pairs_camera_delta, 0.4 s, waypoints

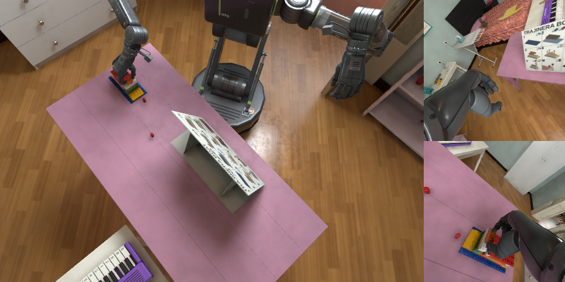R -376 -278 1290, -3 36 93, -76 59 -26, 14, tips 16 27 124, 16 68 125, 6 45 63, -11 43 56, -22 42 51. L 409 -175 956, -3 36 93, 8 -93 37, 26, tips 15 -26 124, 21 -67 126, 4 -67 125, -12 -68 122, -28 -70 109. Base. Camera 1223, 3 -37 -93

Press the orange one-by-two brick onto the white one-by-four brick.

R: position x=+0 y=+2 z=+5 grip=-14 thumb thumb_x=+2 thumb_y=+20 thumb_z=-6 index index_x=+2 index_y=-19 index_z=-6 ring ring_x=+0 ring_y=+0 ring_z=+0 little little_x=+0 little_y=+0 little_z=+0 | L: position x=+0 y=+0 z=+0 thumb thumb_x=+0 thumb_y=+0 thumb_z=+0 index index_x=+0 index_y=+0 index_z=+0 middle middle_x=+0 middle_y=+0 middle_z=+0 ring ring_x=+0 ring_y=-1 ring_z=+0 little little_x=+0 little_y=+0 little_z=+0 | base forward=+0 left=+0 turn_left=+0.0
